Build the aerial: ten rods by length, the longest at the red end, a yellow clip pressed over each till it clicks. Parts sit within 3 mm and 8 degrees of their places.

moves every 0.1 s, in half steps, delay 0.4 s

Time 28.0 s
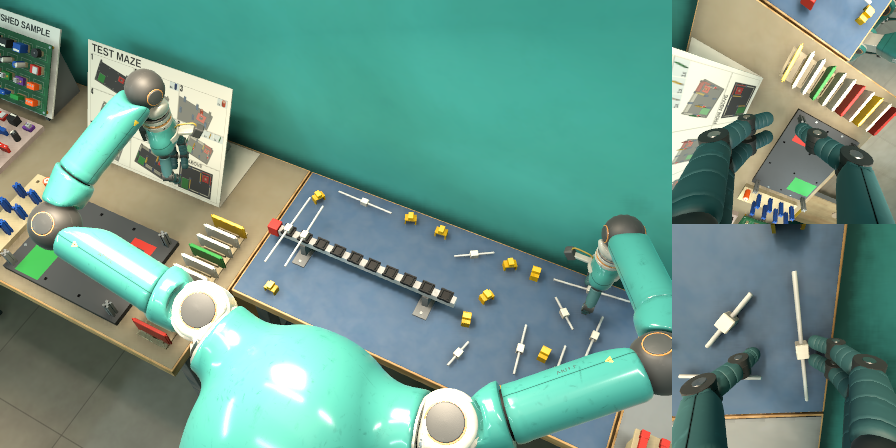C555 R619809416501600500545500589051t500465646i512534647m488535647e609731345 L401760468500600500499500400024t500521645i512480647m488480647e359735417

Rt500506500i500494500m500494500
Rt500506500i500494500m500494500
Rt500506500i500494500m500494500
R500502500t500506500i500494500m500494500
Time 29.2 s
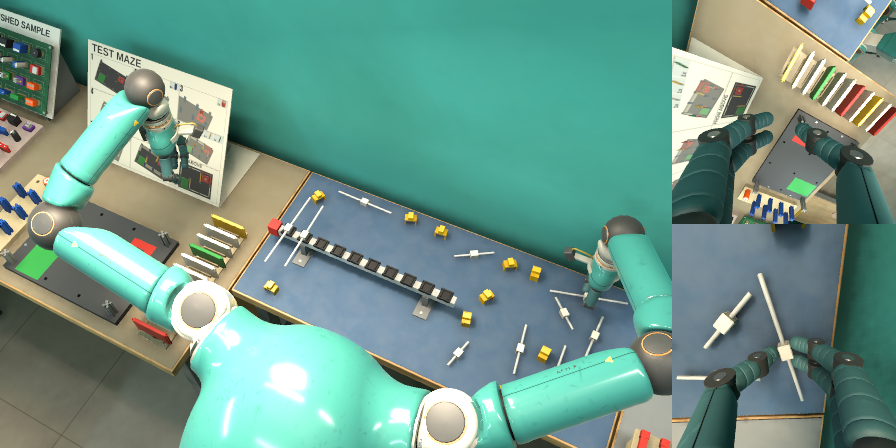C555 R619810416501600500545500589011t500486646i512514647m488515647e609731345 L401760468500600500499500400024t500521645i512480647m488480647e359735417

hold
R498498501i500493497
R492486501
R478472505
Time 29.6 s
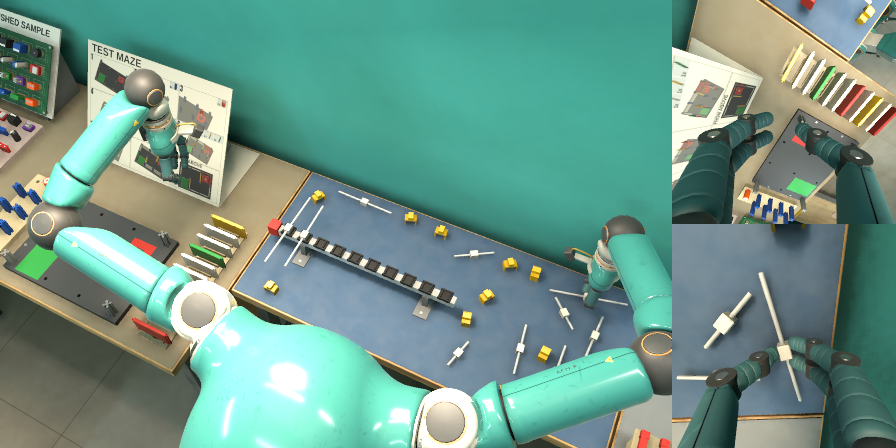C555 R619810416501600500545500589008t500488646i512513647m488513647e609731345 L401760468500600500499500400024t500521645i512480647m488480647e359735417

R450464511500498500500
R422464518500494500500e489474509
R398464522500488500500e485470520
R384466526499482503500e483474530
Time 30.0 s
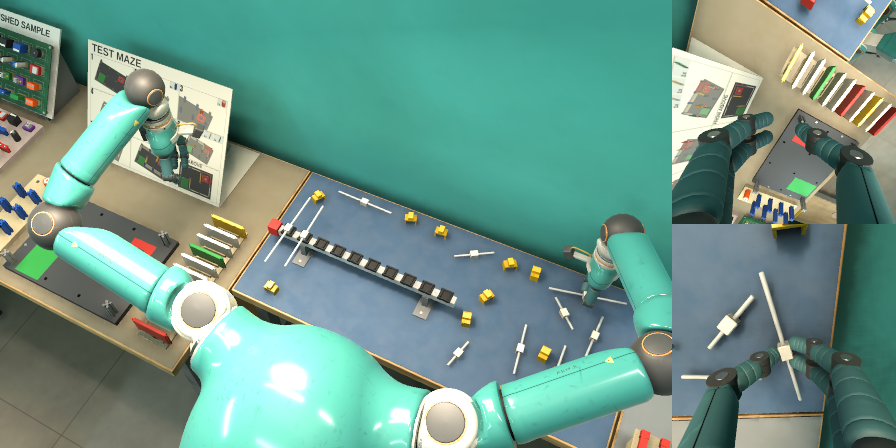C555 R618808416501600500545500589007t500488645i512513647m488513647e609730345 L402760468500600500499500400024t500521645i512480647m488480647e359735417

R378470526499472503500e480476538
R380472526500466500500e475476546
R378472526500464500500e471476553
R378476526499462503500e466478557
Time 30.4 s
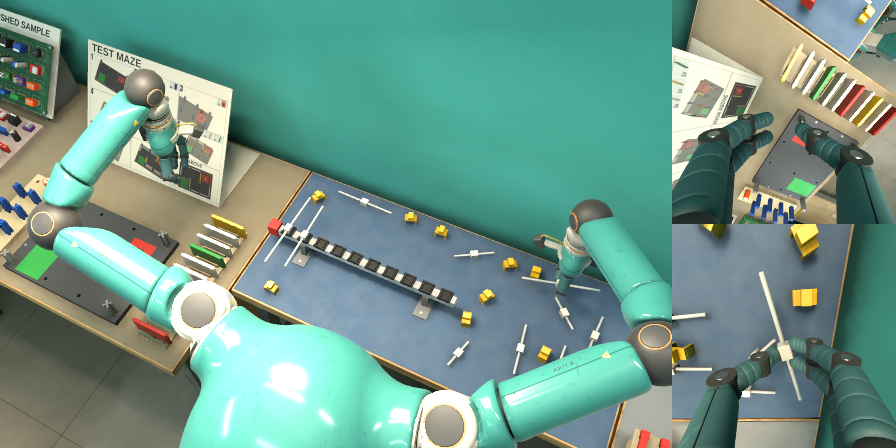C555 R600800420501600500540499592007t500488645i512513647m488513647e607726347 L401760468500600500499500400024t500521645i512480647m488480647e359735417

R378478526499458503500e460478562
R378480526500458500500e454480564
R376478527501458502500e449482567
R376480527501460502500e443484568
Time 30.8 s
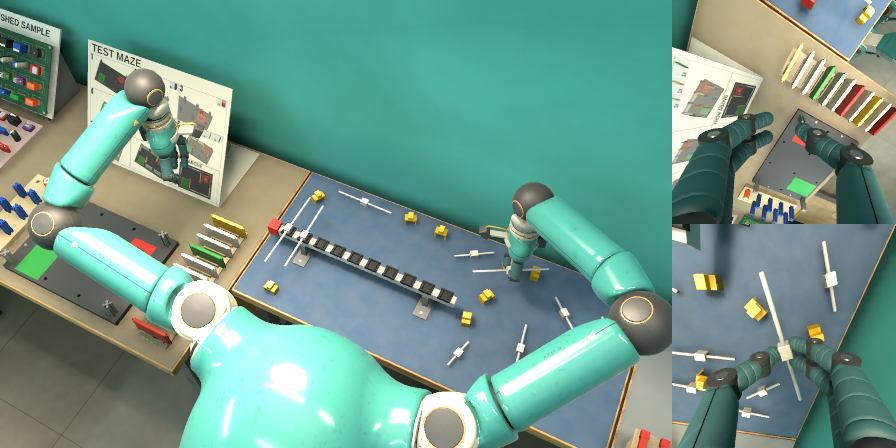C555 R574794425501600500516500599007t500488645i512513647m488513647e601720356 L401760468500600500499500400024t500521645i512480647m488480647e359736417

R378482526501460502500e436488568
R378484526500460500500e431492566
R377484525498458501500e424496565
R375486525501458502500e418498561
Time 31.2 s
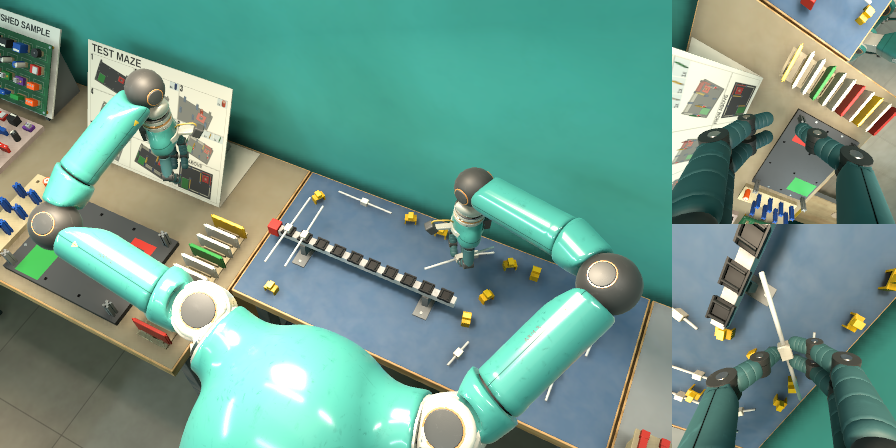C555 R547789431500600500484500599007t500488645i512513647m488513647e591716370 L401760468500600500499500400024t500521645i512480647m488480647e359736417

R376488527501460502500e414504558
R378490526501462502500e408506555
R378494526501464502500e403510548
R380498526501468502500e399516543
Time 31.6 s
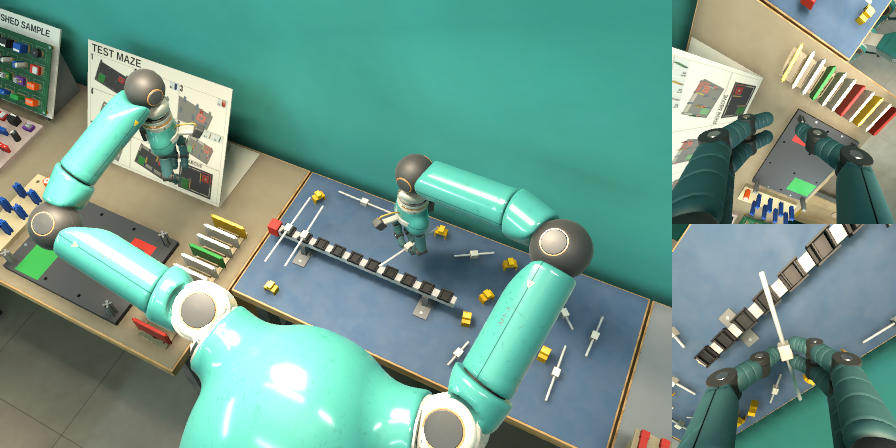C555 R521786436501600499455501589007t500488645i512513647m488513647e576714385 L401760468500600500499500400024t500521645i512480647m488480647e359736417

R394506522500476500500e408522535
R415512516500484500500e424522526
R444518512501490502500e450518516
R468520508503494501500
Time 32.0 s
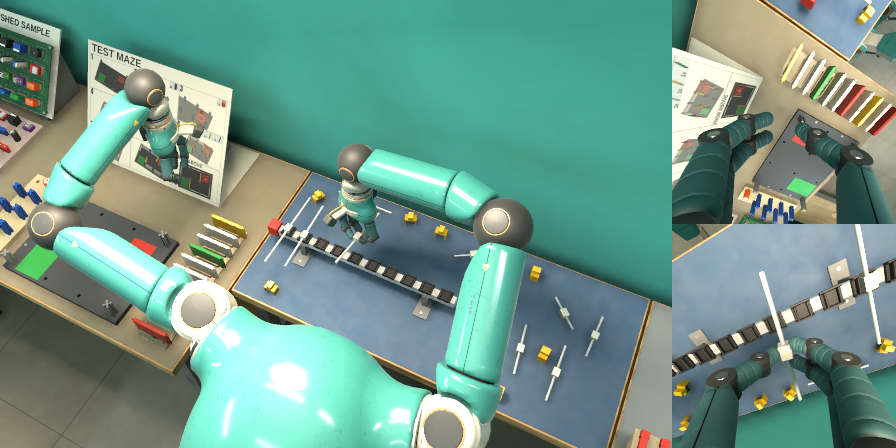C555 R495784442500600500432501573007t500488645i512513647m488513647e556715396 L401760468500600500499500400024t500521645i512480647m488480647e359735417

R488514503
hold
R500500500
hold
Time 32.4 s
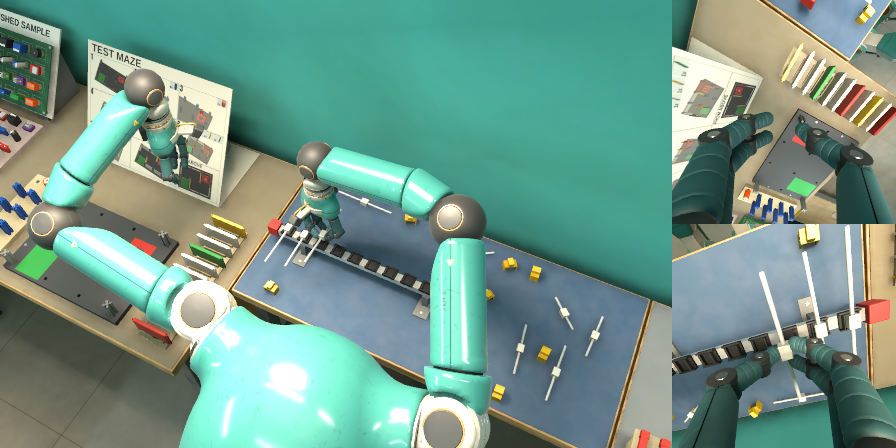C555 R478787445500600499424501565007t500488645i512513647m488513647e539719402 L401760468500600500499500400024t500521645i512480647m488480647e359735417

R500500500
R500508500
R501516497
R501518497
R500514500
R500512500
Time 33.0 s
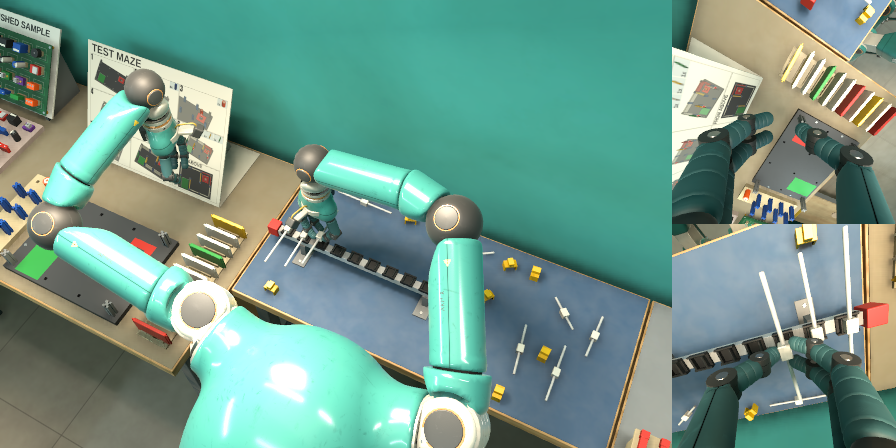C555 R477788445500600500424500565007t500488645i512513647m488513647e537720403 L401760468500600500499500400024t500521645i512480647m488480647e359735417

R500510500t500506498i500494498m500495498
Rt500502499i500498499m500498499
R500502500t500499500i500501500m500501500
Rt500498500i500502500m500502500
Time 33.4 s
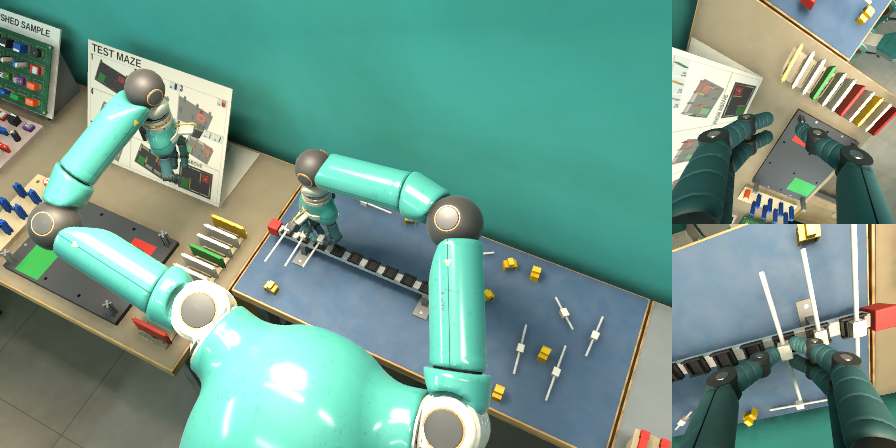C555 R478791445500600500424500565007t500488645i512513647m488513647e538722403 L401760468500600500499500400024t500521645i512480647m488480647e359735417

Rt500497500i500503500m500504500
Rt500496500i500504500m500505500
Rt500494500i500505500m500506500
Ri500503500m500506501
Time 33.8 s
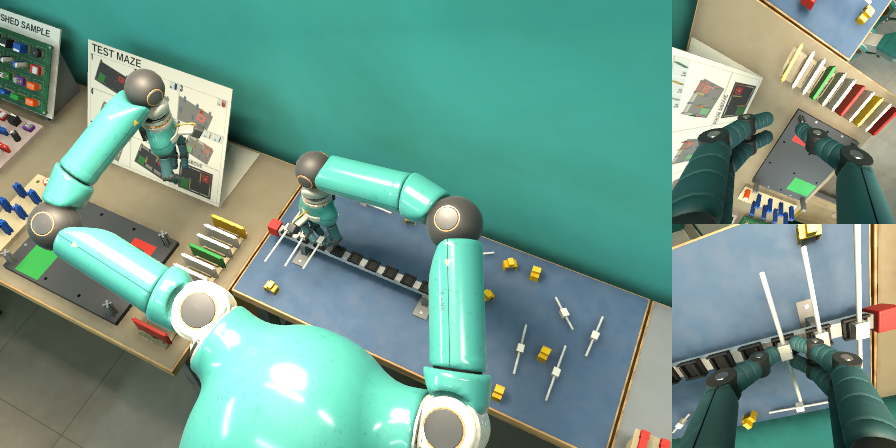C555 R478792445500600500424500565009t500487645i512514647m488514647e538722404 L401760468500600500499500400024t500521645i512480647m488480647e359735417

Rm500506501
Rm500501500
Rm500499500
R500500500m500498500
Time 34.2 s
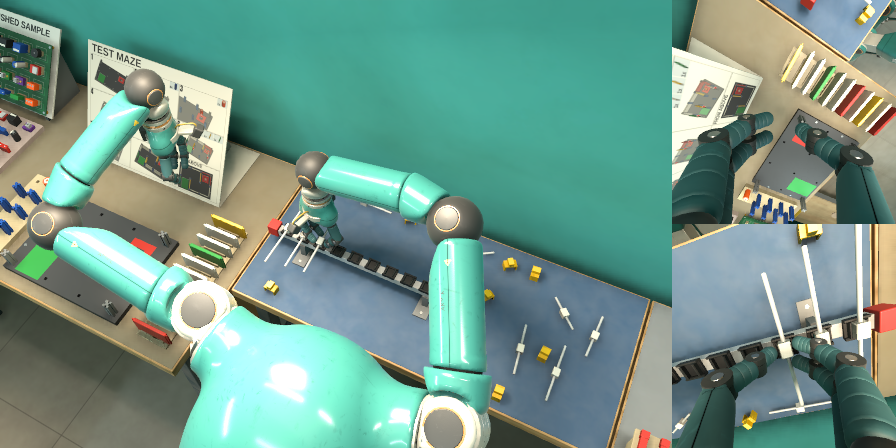C555 R478793445500600500424500565017t500483646i512518647m488517646e538722404 L401760468500600500499500400024t500521645i512480647m488480647e359735417

Rm500498500
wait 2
R500480500 L512490501t500508500i500491500m500491500
R502462499t500499500i500501500m500501500 L525482502t500517500i500483500m500483500e513484514
R516458493 L553486505500502500500t500523500i500477500m500477500
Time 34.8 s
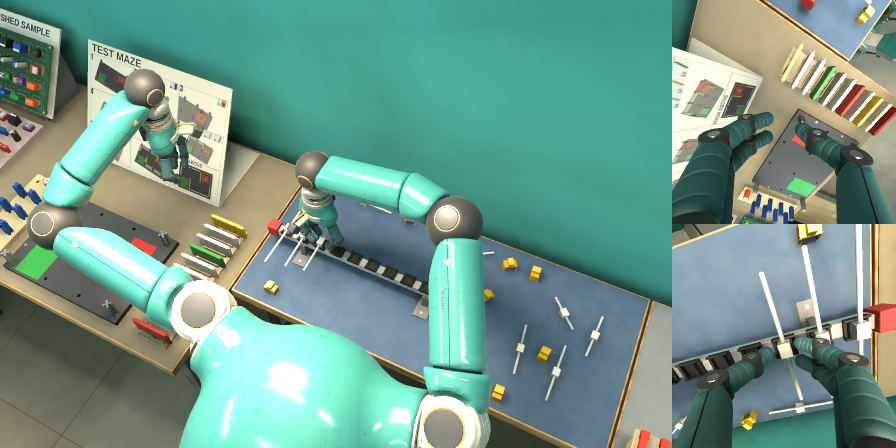C555 R478793445500600500424500565022t500480646i512519647m488520647e538722404 L401760468500600500499500400024t500521645i512480647m488480647e359735417

R534462483500504500500e536470482 L579496506500504500500t500517500
R559464471500516500500e559460471 L601506509500508500500
R580464458498528501500e579458460 L610518510500510500500
R590468453498542501500e586460452 L612526509500514500500
